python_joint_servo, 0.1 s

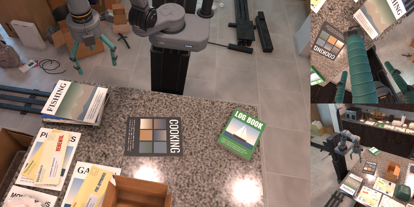R joints 47 -26 12 78 -35 109 -55, 474 -228 1290, 0 0 -100, 0 -100 0, 128. Torso joints 901. Base. Camera 1024 93 1933, -53 -9 -84, -18 98 0
arm.servo_j([0.817, -0.462, 0.210, 1.369, -0.609, 1.900, -0.964])
arm.gripper.move(0.128)
torso.move(0.901)
base.move(0.000, 0.000, 0.000)

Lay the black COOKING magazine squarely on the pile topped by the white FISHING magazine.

arm.servo_j([0.815, -0.458, 0.209, 1.352, -0.621, 1.923, -0.978])
torso.move(0.874)
